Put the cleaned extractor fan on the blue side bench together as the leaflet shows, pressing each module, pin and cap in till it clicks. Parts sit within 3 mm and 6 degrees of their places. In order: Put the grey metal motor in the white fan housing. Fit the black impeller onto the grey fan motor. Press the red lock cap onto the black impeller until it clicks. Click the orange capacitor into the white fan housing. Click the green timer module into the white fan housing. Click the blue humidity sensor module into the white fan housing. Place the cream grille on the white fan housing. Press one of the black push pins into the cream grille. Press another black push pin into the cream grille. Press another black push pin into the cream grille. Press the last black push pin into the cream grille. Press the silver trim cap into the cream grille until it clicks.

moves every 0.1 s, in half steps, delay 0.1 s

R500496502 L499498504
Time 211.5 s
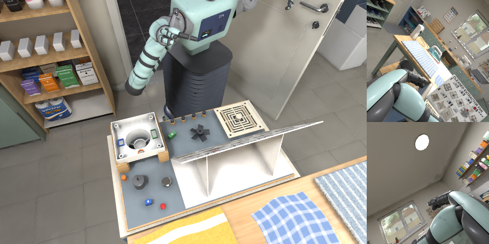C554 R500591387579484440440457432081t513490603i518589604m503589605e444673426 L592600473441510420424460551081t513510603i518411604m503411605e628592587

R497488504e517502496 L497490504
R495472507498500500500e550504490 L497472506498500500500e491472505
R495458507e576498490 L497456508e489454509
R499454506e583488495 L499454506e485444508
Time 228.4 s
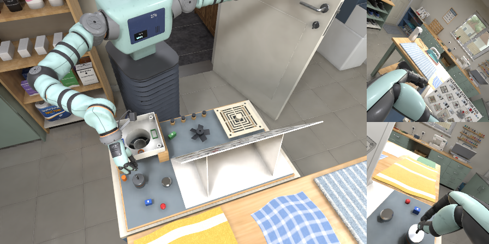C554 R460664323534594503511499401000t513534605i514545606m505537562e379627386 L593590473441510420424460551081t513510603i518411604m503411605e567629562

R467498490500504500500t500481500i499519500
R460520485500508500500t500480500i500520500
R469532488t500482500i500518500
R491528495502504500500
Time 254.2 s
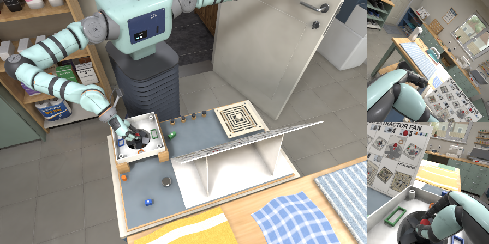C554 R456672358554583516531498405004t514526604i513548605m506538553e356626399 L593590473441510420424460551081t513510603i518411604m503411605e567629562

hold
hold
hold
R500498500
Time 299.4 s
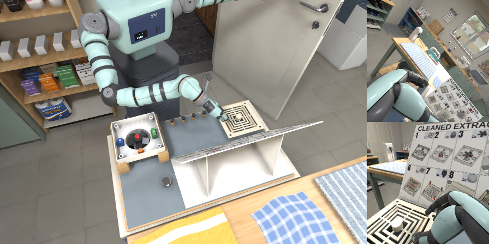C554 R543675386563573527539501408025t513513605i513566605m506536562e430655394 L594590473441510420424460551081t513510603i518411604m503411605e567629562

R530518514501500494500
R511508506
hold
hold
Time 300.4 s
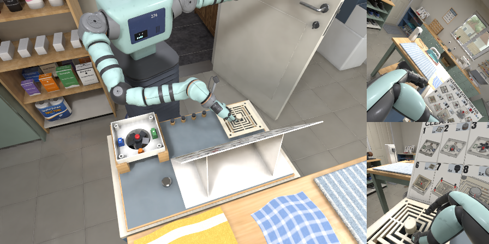C554 R551680389565570528539500408025t513513605i513566605m506536562e439658400 L593590473441510420424460551081t513510603i518411604m503411605e567629562

R525518509
R521514511
R515508510t500504500i500498500
R507504505t500506500i500495500
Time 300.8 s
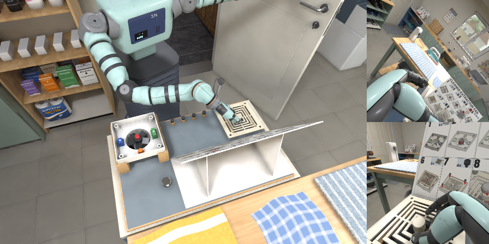C554 R556684390565571528539500408025t513513605i513566605m506536562e443658403 L594590473441510420424460551081t513510603i518411604m503411605e567629562

R502500502t500506500
Rt500505500i500496500
Rt500505500i500496500
Rt500504500i500496500
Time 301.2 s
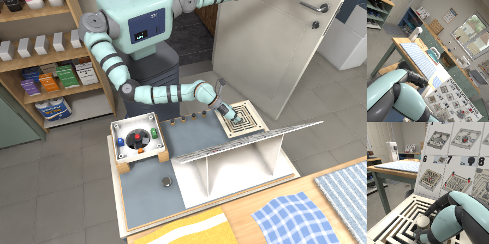C554 R557685391565571528539500408017t513519605i513561605m506536562e444658404 L593590473441510420424460551081t513510603i518411604m503411605e567629562

Rt500504500
Rt500504500i500496500
Rt500505500
Rt500501499i500501500
Rt501506498i501495499
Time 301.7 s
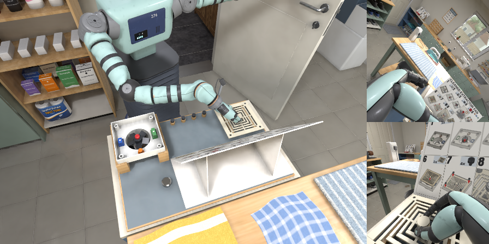C554 R557685391565571527539500408011t513523605i513557605m506536562e444658404 L593590473441510420424460551081t513510603i518411604m503411605e567629562

Rt501512496i502488497m500500498
Rt501516495i502484495m500500497
hold
Rm500500497
Rm500500497
hold
R496496501m500500497
hold
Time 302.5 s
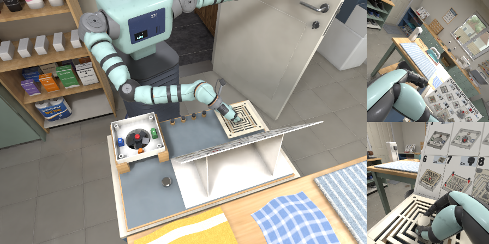C554 R557685391565571527539500408009t513525604i513556605m506536557e444658404 L593590473441510420424460551081t513510603i518411604m503411605e567629562

hold
R494478499m500501498
R486460498
R465446491e473484472
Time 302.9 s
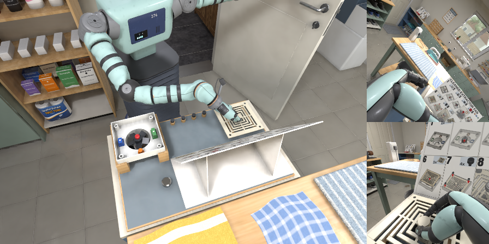C554 R557682391565571527539500408009t512525604i513556605m506537554e443657402 L594590473441510420424460551081t513510603i518411604m503411605e567629562

R440440484e453484462
R420444478500500500500e435490459
R409450472e425490460
R405456470e418488463
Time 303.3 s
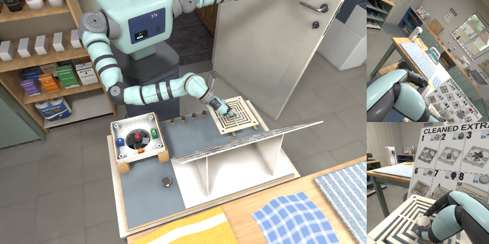C554 R546672388566571527538500408009t512525604i513556605m506537553e434655396 L593590473441510420424460551081t513510603i518411604m503411605e567629562

R403460469e416486467
R403464469e413484473
R401466469e410480478
R399468469e407474484
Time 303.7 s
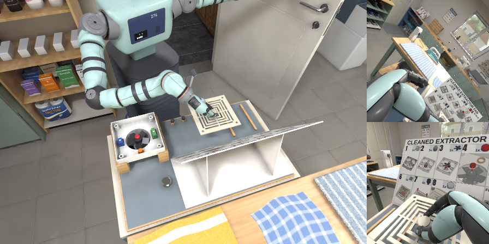C554 R525664381566571527538499408009t512525604i513556605m506537553e415653389 L593590473441510420424460551081t513510603i518411604m503411605e567629562

R399472469
R399472469
R399474467
R399476467
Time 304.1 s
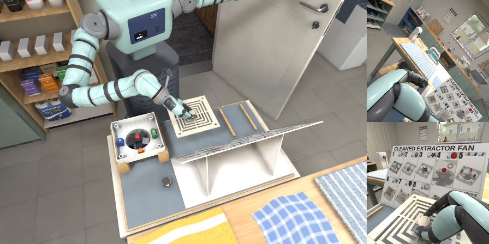C554 R504658374566571527538499408009t512525604i513556605m506537553e393647386 L593590473441510420424460551081t513510603i518411604m503411605e567629562

R397478467
R397482467
R397486467
R397492467
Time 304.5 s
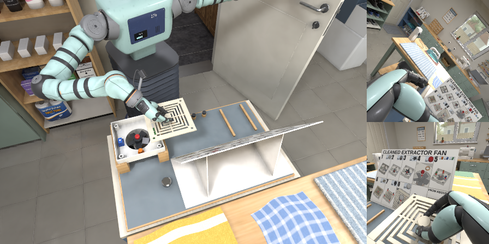C554 R479654366565571527538500408009t512525604i513556605m506537553e367636393 L593590473441510420424460551081t513510603i518411604m503411605e567629562

R399500467t503515496
R409516470
R425532474
R452536484
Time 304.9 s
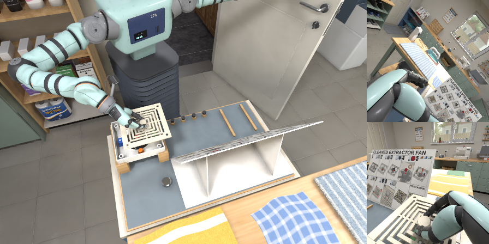C554 R461655360566571527539500408009t513525604i513556605m506537553e355628400 L593590473441510420424460551081t513510603i518411604m503411605e567629562

R477530493
R492516499
hold
hold
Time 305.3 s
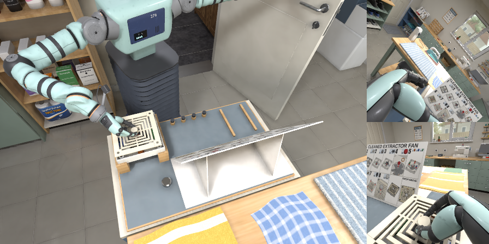C554 R455662357566570527539500408009t513525604i513556605m506537553e352628403 L593590473441510420424460551081t513510603i518411604m503411605e567629562

hold
R498498502
hold
R500502502
R502506502498498502500
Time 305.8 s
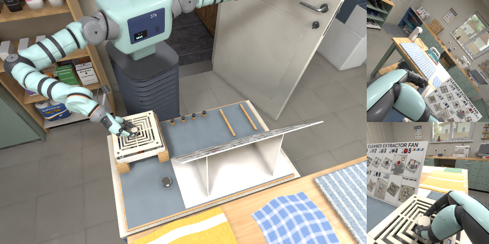C554 R455662358565571527539500408009t513525604i513556605m506537553e352628403 L593590473441510420424460551081t513510603i518411604m503411605e567629562

R502506502
R502504502498498502500
hold
R500498500
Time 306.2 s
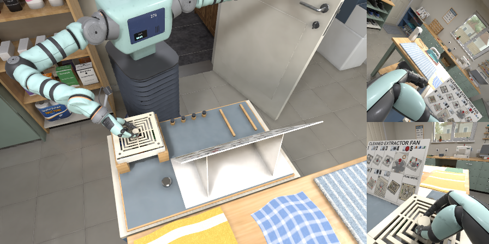C554 R455664358564572527540499408009t513525604i513556605m506537553e352630402 L593590473441510420424460551081t513510603i518411604m503411605e567629562

hold
R498496502
hold
R498502502
R498508502500498498500
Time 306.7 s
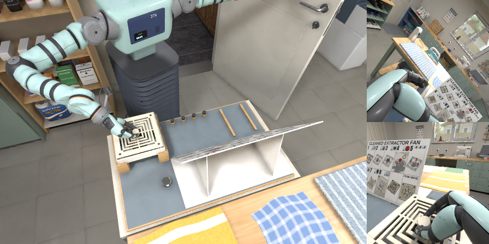C554 R455664358564572527540499408009t513525604i513556605m506537553e352630402 L593590473441510420424460551081t513510603i518411604m503411605e567629562

R498510502
R498508502
R500504502
hold
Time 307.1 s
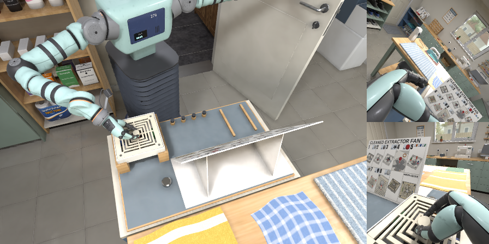C554 R455667358564571528541499409009t514525604i513555605m506537553e353632402 L593590473441510420424460551081t513510603i518411604m503411605e567629562

Rt500515495
hold
Rt500511497i502489497
R498498502t500504499i500496499
R498496502t500499500i500501500
Rt500499500i500501500
Rt500498500i500501500
Rt500498500i500502500
Rt500496500i500504500
hold
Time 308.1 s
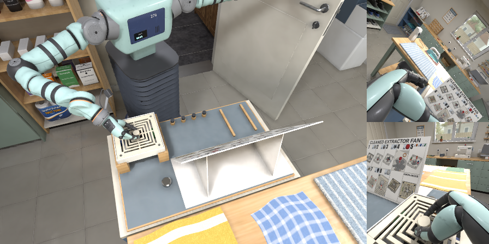C554 R455666358564571528541499409013t513522604i513558605m506537553e353632402 L593590473441510420424460551081t513510603i518411604m503411605e567629562

Rt500495500i500502500m500499504
R500498502t500497500m500500505
Rm500500505
Rm499500505
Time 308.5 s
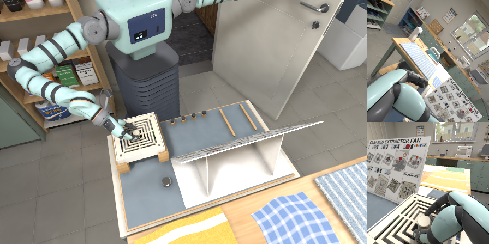C554 R456667358564571528541499409018t513518604i513561605m506537556e353632402 L593590473441510420424460551081t513510603i518411604m503411605e567629562

Rm499500504
hold
hold
R500480502m500500501
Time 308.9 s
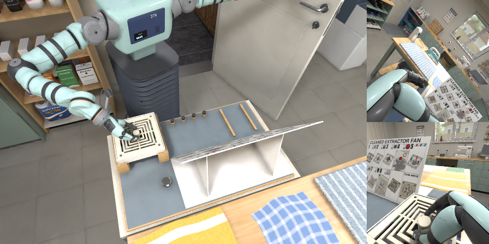C554 R456667358564571528541499409019t513517604i513561605m505537561e353632402 L593590473441510420424460551081t513510603i518411604m503411605e567629562

R505464505
R528458516500496500500
R557462530500494500500
R579480541500492500500
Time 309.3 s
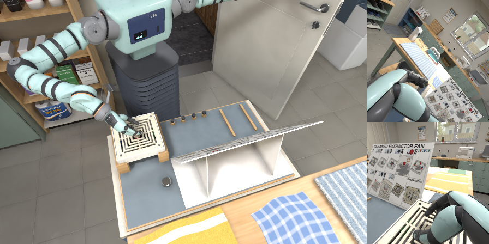C554 R460660360564572529542499409019t513517604i513561605m505537562e354630401 L593590473441510420424460551081t513510603i518411604m503411605e567629562

R591500546500490498500
R593514548502488498500
R592522552502486500500
R590528554500486498500
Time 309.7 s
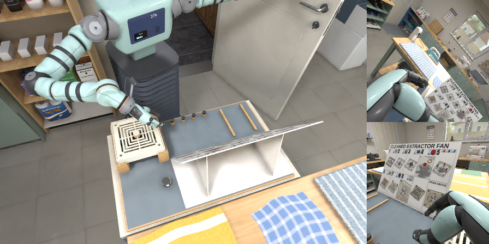C554 R480661370561571535550500413019t513517604i513561605m505537562e367639393 L593590473441510420424460551081t513510603i518411604m503411605e567629562

R586532554500488498500
R584536553500488498500
R582540553500488500500
R576542552500490500500
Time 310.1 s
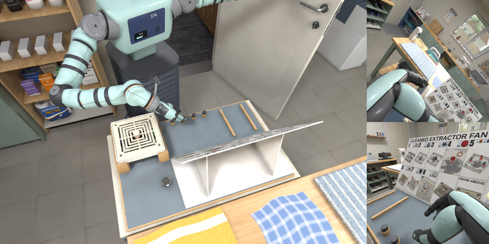C554 R500669382557571541558500419019t513517604i513561605m505537562e385650389 L593590473441510420424460551081t513510603i518411604m503411605e567629562

R567542547500492498500
R548532534
R527520524500498500500
R511508511
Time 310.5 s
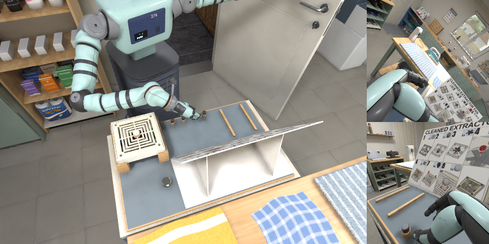C554 R513677391555571544562500422019t513517604i513561605m505537562e400659391 L594590473441510420424460551081t513510603i518411604m503411605e567629562

hold
hold
R496498501
R498500502
R505506507
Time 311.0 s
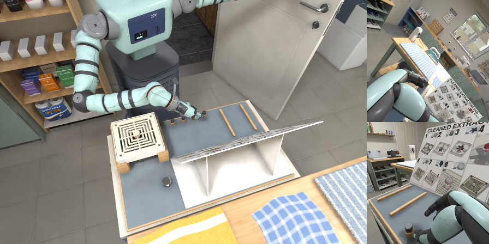C554 R514678392555571544562500422019t513517604i513561605m505537562e402660391 L593590473441510420424460551081t513510603i518411604m503411605e567629562

R512512514
R518516516498500498500
R520518519
R518516518
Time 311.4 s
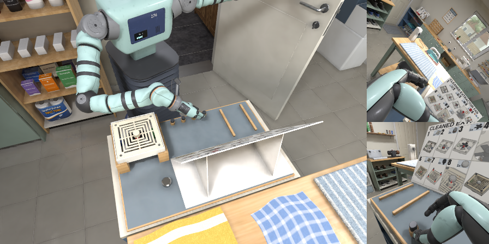C554 R517681394555571544563500422019t513517604i513561605m505537562e404663392 L593590473441510420424460551081t513510603i518411604m503411605e567629562

R512512514t500503500i500498500
R507506509t500505500i500496500
hold
R498498502t500504500i500496500
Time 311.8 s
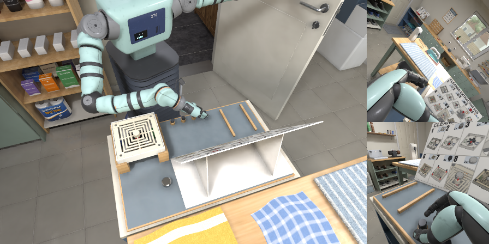C554 R521684397556571544563499422016t513519604i513560605m505537562e408665394 L593590473441510420424460551081t513510603i518411604m503411605e567629562

Rt500504500i500496500
Rt499504500
Rt499504500i499496500
Rt500504500i500496500
